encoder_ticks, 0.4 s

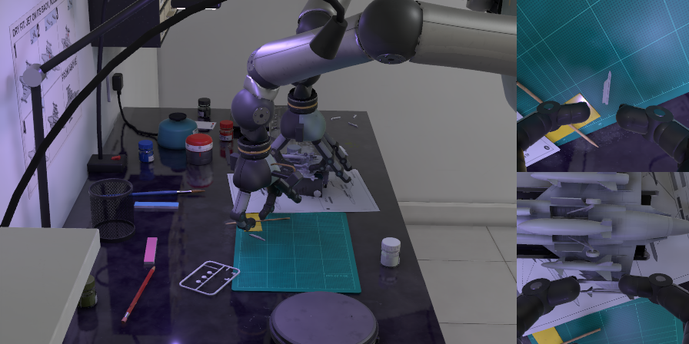R joints 112 11 -126 97 -64 19 1, 516 -97 813, -5 -12 -99, -99 16 3, 29, tips 0 -27 129, 23 92 137, 0 20 130, -23 92 138. L joints 103 11 -125 73 -59 25 29, 609 81 785, -5 -6 -100, 59 81 -8, 19, tips 0 19 128, 23 -102 129, 0 -18 131, -23 -103 129. Torso joints 633. Base. Camera 609 1398 1476, 0 -91 -41, -100 -1 1
3321,2178,610,3150,1325,2266,2058,29,0,-27,129,23,92,137,0,20,130,-23,92,138,3215,2168,623,2881,1375,2329,2379,19,0,19,128,23,-102,129,0,-18,131,-23,-103,129,633,0,0,2048

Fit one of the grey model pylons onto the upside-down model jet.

3318,2177,609,3147,1326,2265,2057,14,0,-26,128,23,93,137,0,17,129,-23,97,134,3215,2168,623,2881,1375,2329,2378,20,0,19,129,23,-102,129,0,-17,131,-23,-102,130,633,0,0,2048
